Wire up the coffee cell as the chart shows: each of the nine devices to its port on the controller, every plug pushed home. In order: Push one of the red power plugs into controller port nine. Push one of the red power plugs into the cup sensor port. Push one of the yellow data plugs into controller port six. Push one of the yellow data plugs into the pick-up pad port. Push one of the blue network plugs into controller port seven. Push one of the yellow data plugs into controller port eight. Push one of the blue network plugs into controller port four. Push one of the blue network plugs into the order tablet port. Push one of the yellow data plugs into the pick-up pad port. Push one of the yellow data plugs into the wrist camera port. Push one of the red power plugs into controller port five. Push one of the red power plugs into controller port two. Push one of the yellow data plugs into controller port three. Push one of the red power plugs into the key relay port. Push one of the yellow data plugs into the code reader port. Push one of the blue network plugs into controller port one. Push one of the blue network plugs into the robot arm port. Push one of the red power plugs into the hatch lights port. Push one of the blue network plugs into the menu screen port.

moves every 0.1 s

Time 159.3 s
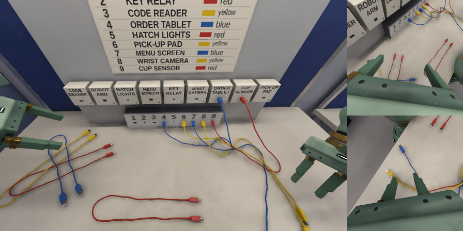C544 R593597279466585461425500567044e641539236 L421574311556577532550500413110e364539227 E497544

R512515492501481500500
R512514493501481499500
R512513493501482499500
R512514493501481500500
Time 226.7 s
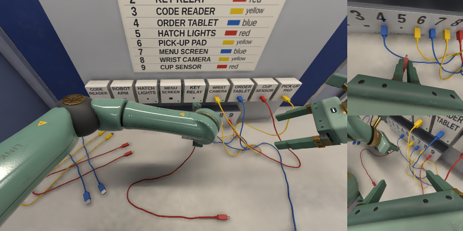C544 R578574311445577533551500586108e641548231 L526611333507587549599501485011e451550303 E497544

L494499522500486500500
L495500521501489500500
L497501520501494500500
L498502519500497500500
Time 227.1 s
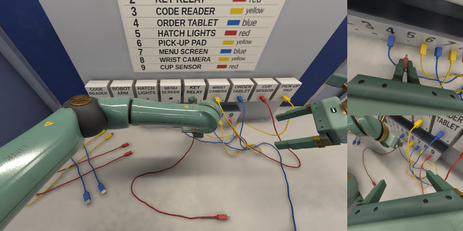C544 R578574311445577533551500586108e641548231 L524611343498587549600501501011e455551302 E497544

L499501517
L499501514
L499501510
L500501506
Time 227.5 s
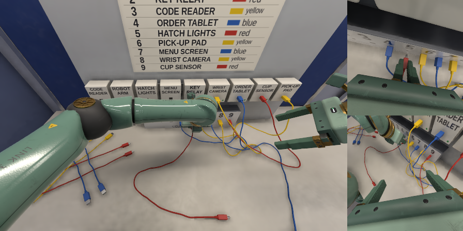C544 R578574311445577533551500586108e641548231 L524612349498587549600501502011e456552302 E497544

hold
hold
hold
L499499500
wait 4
L500499499
hold
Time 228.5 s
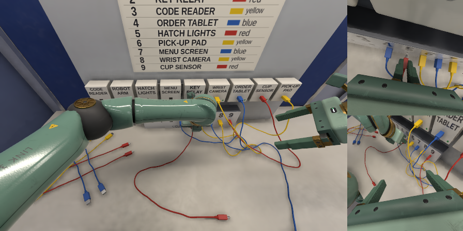C544 R578574311445577533551500586108e641548231 L524612350498587549600501502011e456552302 E497544

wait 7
L499500501
L499500501500500501500
L499500503
L500500504
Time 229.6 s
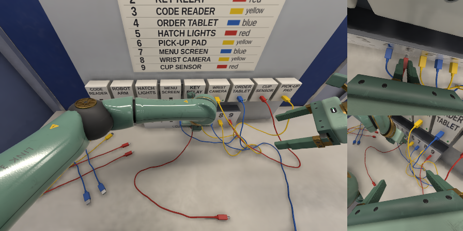C544 R578574311445577533551500586108e641548231 L523612351497587549600502502011e457552302 E497544

L500500504
L500499503
hold
hold
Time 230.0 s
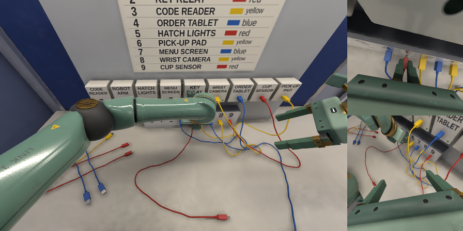C544 R578574311445577533551500586108e641548231 L523612352497587549600502502011e457552301 E497544

hold
L500499501501500500500
hold
L500499500
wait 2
L500499502
L500499503
L500499504
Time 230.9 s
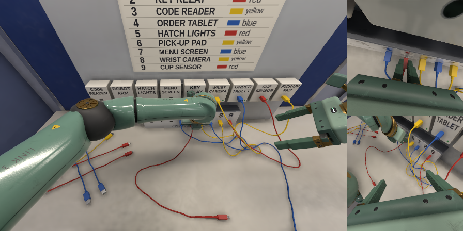C544 R578574311445577533551500586108e641548231 L523613352497587549600502503011e458552302 E497544

R500500500 L500499505
L500499506
L500499506
L499499506
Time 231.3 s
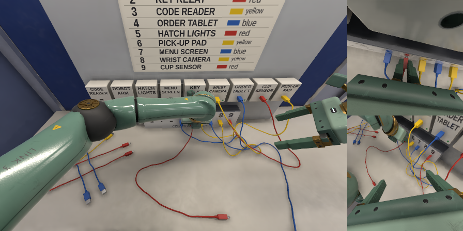C544 R578574311445577533551500586108e641548231 L523613354497587548600502503011e458553301 E497544

L500499505
hold
L500499504
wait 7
L500499502
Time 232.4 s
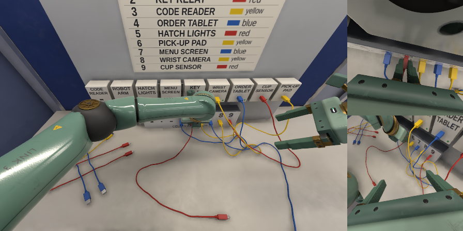C544 R578574311445577533551500586108e641548231 L523613354497587548600502502011e459553301 E497544

L500499501
L500499499
hold
L500499498
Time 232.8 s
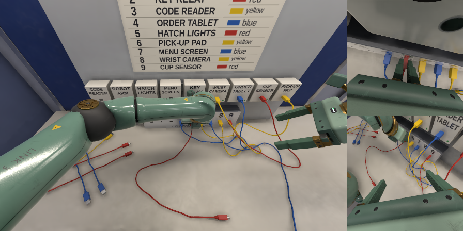C544 R578574311445577533551500586108e641548230 L523613354497587549600502502011e458553301 E497544

hold
hold
L500499498500500500515
hold
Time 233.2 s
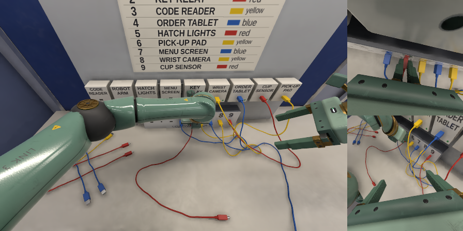C544 R578574311445577533551500586108e641548230 L523613354497587550600502502019e458553301 E497544

hold
hold
hold
hold
L500497498
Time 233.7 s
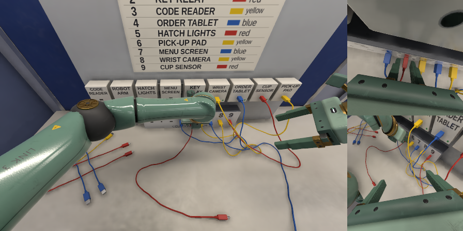C544 R578574311445577533551500586108e641548231 L523612353497587550600502502026e458553301 E497544

L500494497
L500489494e499490501
L500486492
L496484489500501500500
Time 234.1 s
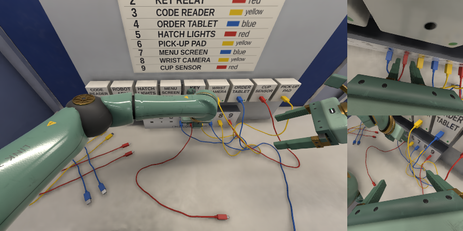C544 R578575311445577533551500586108e641548231 L523608351497587550600502502026e457550302 E497544

L491485487500504500500
L482489486499508500500
L473494485499511500500
L464500484500515500500
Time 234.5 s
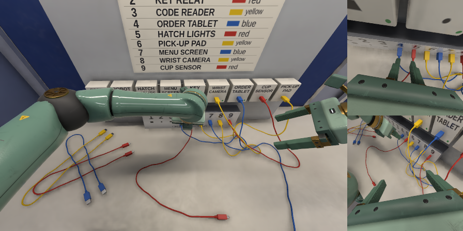C544 R578575311445577533551500586108e641548231 L515604345504587550599501489026e444547304 E497544

L459504484500517500500
L456506482499518500500
L456506481499519500500
L455506481500519500500
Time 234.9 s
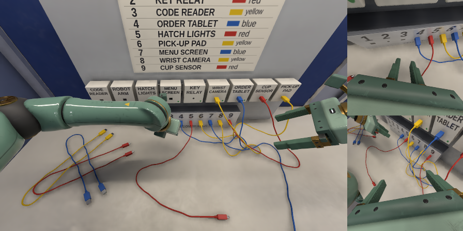C544 R578575311445577533551500586108e641548231 L496607337518587547593501463026e419549300 E497544

L456505481500519500504
L456505481499519500500
L456505481499519500497
L457505481499519499500
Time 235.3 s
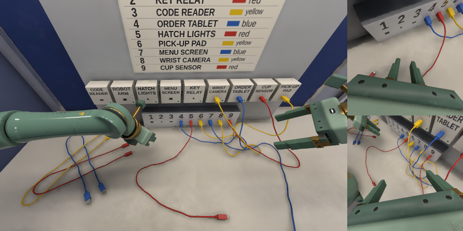C544 R578574311445577533551500586108e641548231 L478609329530587540579501439027e396552287 E497544

L457506481500519499500
L457505481500519500500
L457504481500518500500
L462504484499516500500
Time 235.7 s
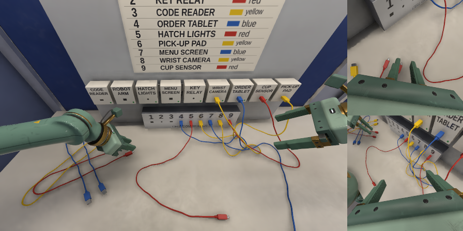C544 R578574311445577533551500586108e641548231 L459611322540586530560501420027e378551270 E497544

L467504486499514500500
L476503490500510500500
L485502493500506500500
L493501496
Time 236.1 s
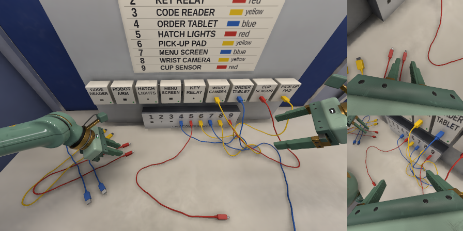C544 R578574311445577533551500586108e641548231 L451612318544586525549500413027e372550259 E497544

L498500499499501500500
L500500500
hold
hold
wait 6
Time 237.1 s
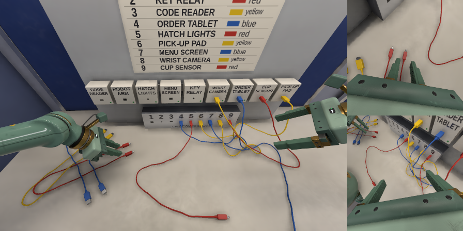C544 R578574311445577533551500586108e641548231 L450612318544587524548500412027e372549259 E497544

L500502500
L501504501
L503508502
L505511502501500500500e504502507
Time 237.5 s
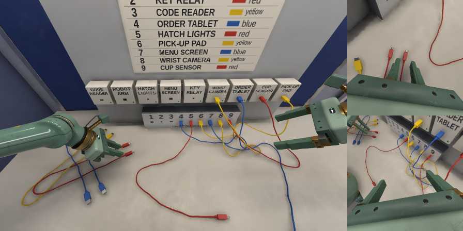C544 R578574311445577533551500586108e641548231 L451615318544587524548500412027e373550260 E497544

L506514503
L506515504
L506515504
L506513503
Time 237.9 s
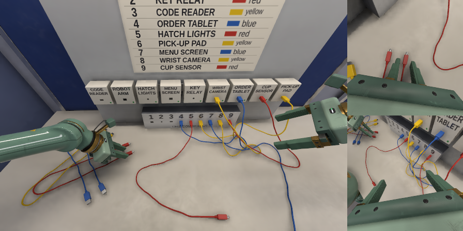C544 R578574311445577533551500586108e641548231 L454621320544586524548500412027e375553263 E497544

L505510502
L504507502
L502505501
L501502501
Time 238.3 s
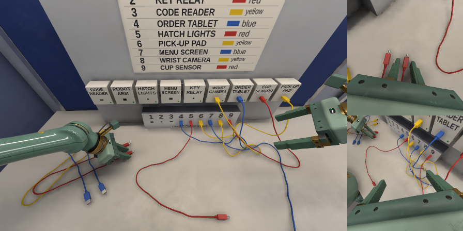C544 R578574311445577533551500586108e641548231 L455624321544586524548500412027e376555265 E497544

hold
L500500500
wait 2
L500500499500501501473
hold
L500500500500500500500
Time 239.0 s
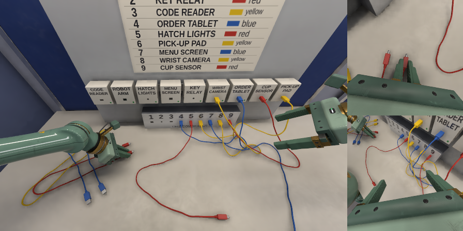C544 R578574311445577533551500586108e641548231 L455624321544587524547500412011e377555266 E497544

hold
hold
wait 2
L500497500
L500494500500499500500
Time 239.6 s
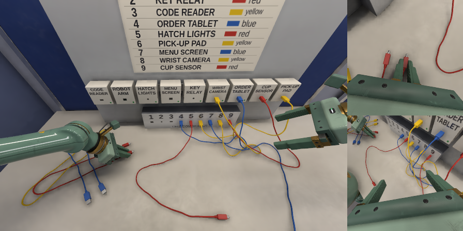C544 R578574311445577533551500586108e641548231 L455624321544587524548500412011e377555266 E497544

L501489500500498500500
L501486500500497500500
L503484502500494500500
L507484504500491500500
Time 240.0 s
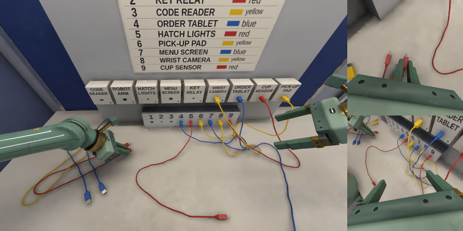C544 R578574311445577533551500586108e641548231 L456619321543587526552500415011e376553266 E497544

L512488506500488500500
L516492507501486500500
L518496508501484500500
L520498508500483500500
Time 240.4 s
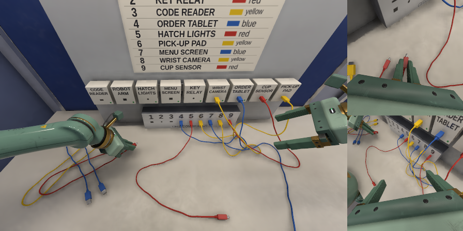C544 R578574311445577533551500586108e641548231 L462615324536586535568501427011e380553271 E497544

L520498509500482501500
L519497509500482501500
L519497509500482500500
L519497508501482500500
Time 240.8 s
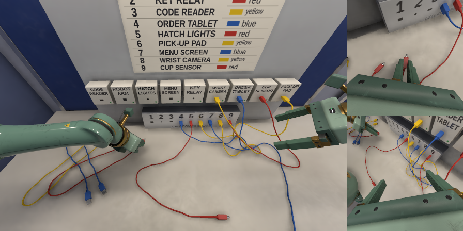C544 R578574311445577533551500586108e641548231 L470614328525587543585501447011e389555281 E497544

L520497508501482500500e527500524
L520498507500482500500
L519499507500482500500
L519497508500483500500
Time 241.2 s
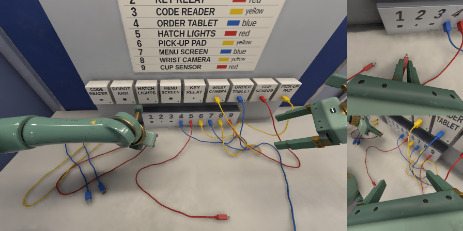C544 R578574311445577533551500586108e641548231 L479613332513587548596502472011e401555291 E497544

L519497508500483500500
L518498508500483500500
L515499509500486500500
L512499511500489500500
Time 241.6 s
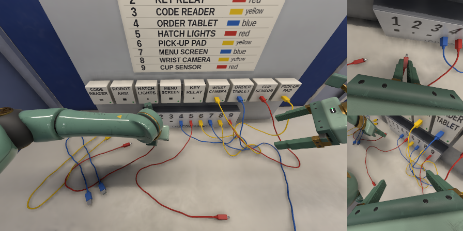C544 R578574311445577533551500586108e641548231 L486613335501587550600502495011e415555297 E497544

L508499514500493500500
L504500516500496500500
L502501518
L501501519
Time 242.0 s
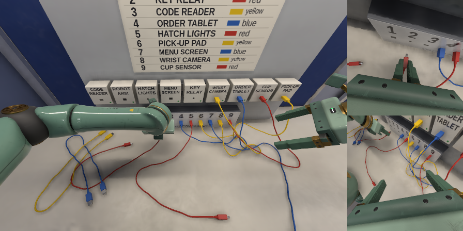C544 R578574311445577533551500586108e641548231 L489613342497587549600502503011e420555299 E497544

L501501517
L501501513
L501500509
L500499506
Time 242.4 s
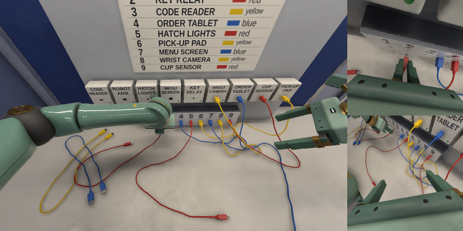C544 R578574311445577533551500586108e641548231 L489614349497587549600502502011e422556300 E497544

hold
hold
L500500500
hold
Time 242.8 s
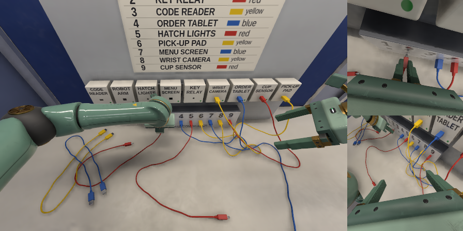C544 R578574311445577533551500586108e641548231 L489614349497587549600502502011e422556300 E497544

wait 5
L499498500
L499497500499500500500
hold
L500499501
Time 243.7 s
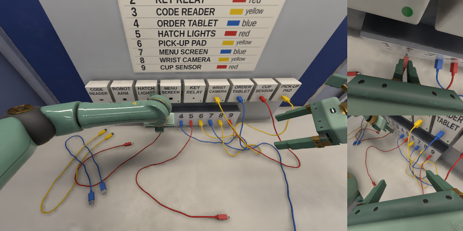C544 R578574311445577533551500586108e641548231 L489613349497587549600502502011e422555300 E497544

L500499502
L500499503
hold
hold
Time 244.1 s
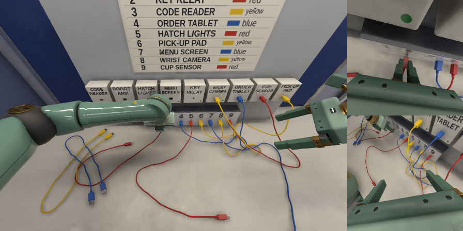C544 R578574311445577533551500586108e641548231 L489613350497587548600502502011e423555300 E497544

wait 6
L500499502
L500499503
L500499504
L500499505
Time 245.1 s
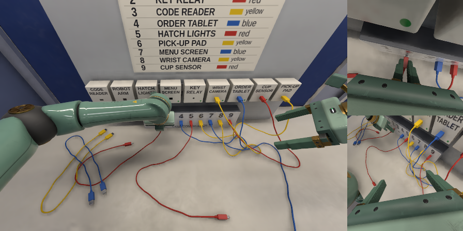C544 R578574311445577533551500586108e641548231 L489613351497588548600502502011e423555300 E497544

L500499505
L500500506
L500500507
hold
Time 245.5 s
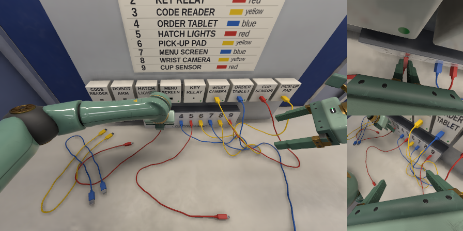C544 R578574311445577533551500586108e641548231 L489613353497588548600502502011e424555300 E497544

L500500505
hold
hold
hold
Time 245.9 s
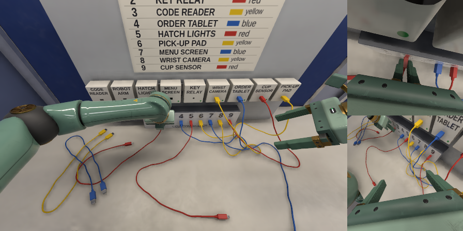C544 R578574311445577533551500586108e641548231 L489613353497588548600502502011e424555300 E497544

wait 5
L501500503
L501500501
L501500500
L501499499
hold
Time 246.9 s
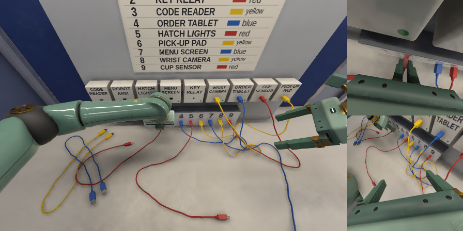C544 R578574311445577533551500586108e641548231 L489613352497587548600502503011e424555300 E497544

hold
L501499499500500500515
hold
hold
hold
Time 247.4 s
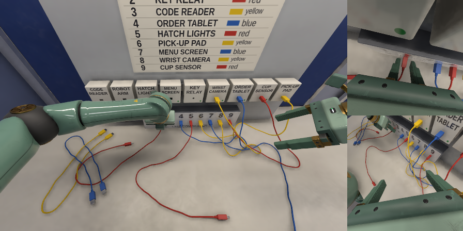C544 R578574311445577533551500586108e641548231 L489613352497587548600502503026e424555300 E497544

hold
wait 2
L500498498
L500495497
L500490495
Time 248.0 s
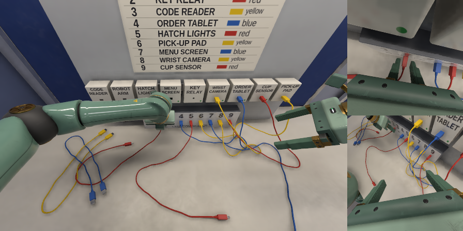C544 R578574311445577533551500586108e641548231 L489612352497587548600502503026e423555300 E497544

L500487492
L497484490500501500500
L492484490500502500500
L484488491500505500500
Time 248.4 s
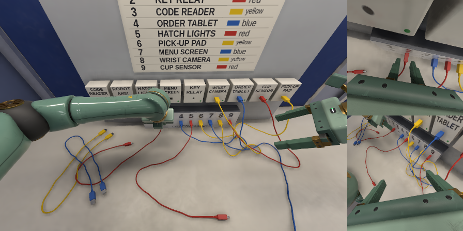C544 R578574311445577533551500586108e641548231 L488606348498587549600502501026e420551300 E497544

L475494492500508500504
L465499493500511499500e458500482
L458503494500513499500
L454505494500515500500
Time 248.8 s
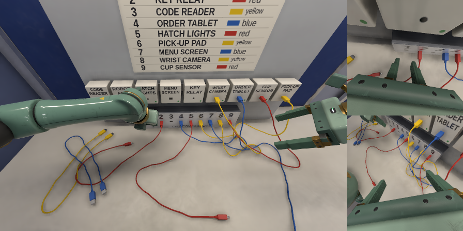C544 R578574311445577533551500586108e641548231 L474605345506587549599501486030e403551292 E497544

L453506494500515500500
L453506494500515499500
L453506494500515499500
L453505494501515500500
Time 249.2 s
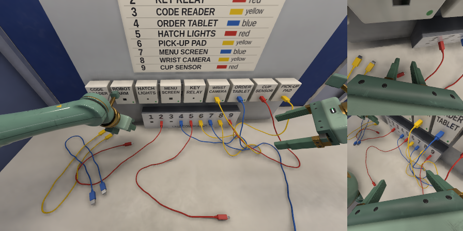C544 R578574311445577533551500586108e641548231 L454607343518587546593500464030e385553277 E497544

L453505494500515500500
L453505494500515500500
L455507494500514500500
L459506494501513500500
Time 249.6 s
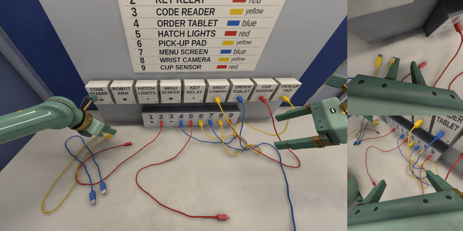C544 R578574311445577533551500586108e641548231 L434610340527587542583500445030e374552262 E497544

L466505495500511499500
L476503497500508499500
L485502498500505500500
hold
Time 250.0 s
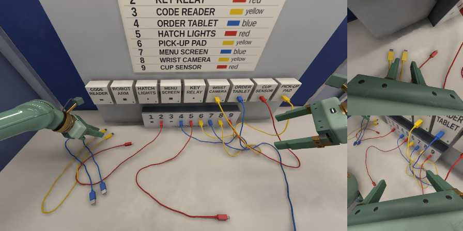C544 R578574311445577533551500586108e641548231 L423612339533586538576499435030e371551255 E497544

L498500499
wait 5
L500499500
hold
hold
L501501500
